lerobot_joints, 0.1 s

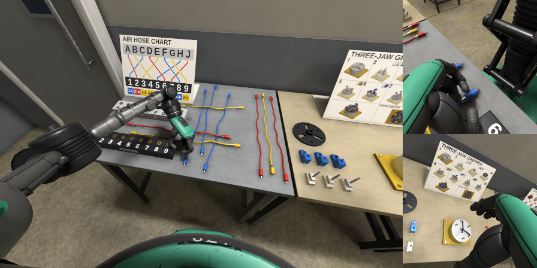R joints 71 114 -27 113 -85 95 -145, 297 -501 491, 1 0 -100, 86 -51 1, 96, tips 15 -12 123, 21 106 124, 4 106 125, -13 107 122, -28 104 102. L joints 58 23 -65 57 99 -103 -73, 410 122 43, -45 20 -87, 41 91 0, 16, tips 17 -25 106, 18 -67 108, 6 -44 74, -10 -40 66, -21 -39 60. Torso joints 321. Base. Head 5 48. Camera 101 6 551, 62 6 -78, 8 -100 0
{"right_j1.pos": 71.2, "right_j2.pos": 114.2, "right_j3.pos": -26.6, "right_j4.pos": 112.5, "right_j5.pos": -85.3, "right_j6.pos": 94.7, "right_j7.pos": -145.4, "right_grip.pos": 100, "right_thumb_x.pos": 15.0, "right_thumb_y.pos": -12.1, "right_thumb_z.pos": 123.1, "right_index_x.pos": 21.1, "right_index_y.pos": 105.7, "right_index_z.pos": 124.2, "right_middle_x.pos": 4.0, "right_middle_y.pos": 106.3, "right_middle_z.pos": 125.3, "right_ring_x.pos": -12.5, "right_ring_y.pos": 106.7, "right_ring_z.pos": 121.6, "right_little_x.pos": -28.1, "right_little_y.pos": 104.4, "right_little_z.pos": 102.2, "left_j1.pos": 58.0, "left_j2.pos": 23.0, "left_j3.pos": -64.5, "left_j4.pos": 57.4, "left_j5.pos": 98.7, "left_j6.pos": -102.8, "left_j7.pos": -72.8, "left_grip.pos": 16, "left_thumb_x.pos": 16.8, "left_thumb_y.pos": -24.7, "left_thumb_z.pos": 106.2, "left_index_x.pos": 17.6, "left_index_y.pos": -67.2, "left_index_z.pos": 107.9, "left_middle_x.pos": 6.1, "left_middle_y.pos": -43.5, "left_middle_z.pos": 74.2, "left_ring_x.pos": -9.9, "left_ring_y.pos": -40.1, "left_ring_z.pos": 66.3, "left_little_x.pos": -21.2, "left_little_y.pos": -38.8, "left_little_z.pos": 59.7, "t1.pos": 320.8, "forward.pos": 0.0, "left.pos": 0.0, "turn_left.pos": 0.0, "pan.pos": 4.8, "tilt.pos": 48.2}

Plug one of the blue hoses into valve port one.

{"right_j1.pos": 71.2, "right_j2.pos": 114.2, "right_j3.pos": -26.5, "right_j4.pos": 112.6, "right_j5.pos": -85.3, "right_j6.pos": 94.7, "right_j7.pos": -145.3, "right_grip.pos": 100, "right_thumb_x.pos": 14.9, "right_thumb_y.pos": -12.0, "right_thumb_z.pos": 123.1, "right_index_x.pos": 21.1, "right_index_y.pos": 105.6, "right_index_z.pos": 124.3, "right_middle_x.pos": 3.9, "right_middle_y.pos": 106.3, "right_middle_z.pos": 125.3, "right_ring_x.pos": -12.6, "right_ring_y.pos": 106.7, "right_ring_z.pos": 121.6, "right_little_x.pos": -28.2, "right_little_y.pos": 104.3, "right_little_z.pos": 102.2, "left_j1.pos": 54.3, "left_j2.pos": 25.1, "left_j3.pos": -63.2, "left_j4.pos": 63.3, "left_j5.pos": 98.4, "left_j6.pos": -96.8, "left_j7.pos": -67.9, "left_grip.pos": 10, "left_thumb_x.pos": 16.9, "left_thumb_y.pos": -27.0, "left_thumb_z.pos": 105.7, "left_index_x.pos": 17.6, "left_index_y.pos": -63.2, "left_index_z.pos": 106.4, "left_middle_x.pos": 6.1, "left_middle_y.pos": -43.6, "left_middle_z.pos": 73.2, "left_ring_x.pos": -10.0, "left_ring_y.pos": -40.2, "left_ring_z.pos": 65.2, "left_little_x.pos": -21.0, "left_little_y.pos": -38.9, "left_little_z.pos": 58.6, "t1.pos": 320.8, "forward.pos": 0.1, "left.pos": -0.1, "turn_left.pos": 0.0, "pan.pos": 4.8, "tilt.pos": 48.1}
